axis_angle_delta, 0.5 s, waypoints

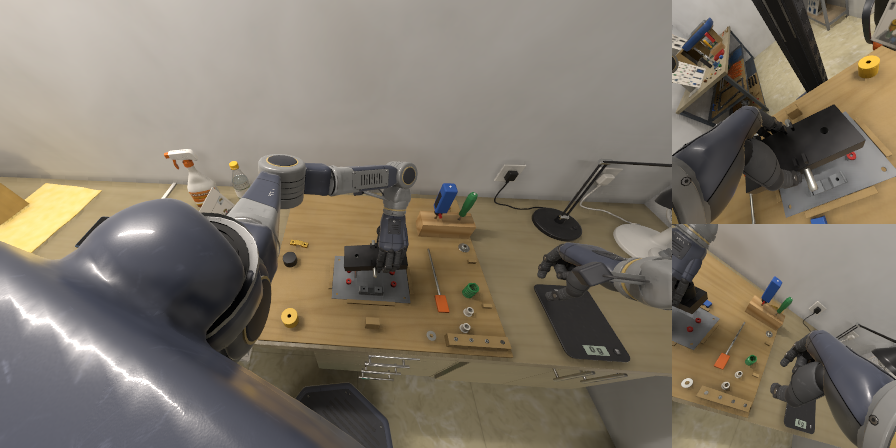R 521 -127 326, 0 0 -100, 86 50 0, 17, tips 15 24 125, 15 69 126, 6 43 74, -10 40 66, -22 40 59. L 469 199 160, -4 7 -100, 79 62 1, 68, tips 14 -7 125, 19 -91 128, 4 -88 126, -12 -89 122, -28 -90 109. Base. Head 40 50. Camera 95 50 759, 49 41 -77, 64 -76 0

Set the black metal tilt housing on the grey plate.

right position: -0.1 0.0 0.0; rotation: -0.07 -1.00 0.07 0.1; gripper: 1.7; thumb: 0.0 0.0 0.0; index: 0.0 0.0 0.0; middle: 0.0 0.0 0.0; ring: 0.0 0.0 0.0; little: 0.0 0.0 0.0
left position: -0.2 0.0 -1.1; rotation: 0.79 0.27 0.56 0.4; gripper: 5.2; thumb: 0.3 -3.9 -0.8; index: 0.0 0.7 0.0; middle: 0.1 1.5 -0.3; ring: 0.0 0.4 0.0; little: -0.1 0.0 0.0
base: 0.0 0.0 0.0
